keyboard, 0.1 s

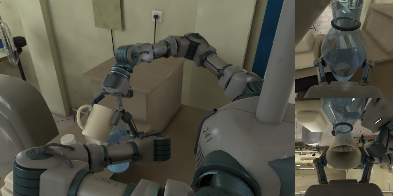R -142 423 589, -36 65 -67, 89 1 -46, 78. L -127 550 646, -71 35 62, 66 2 75, 76. Base. Camera 901, -1 51 86, 100 1 0

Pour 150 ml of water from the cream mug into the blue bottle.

R> r1 k1 x10 L> x9
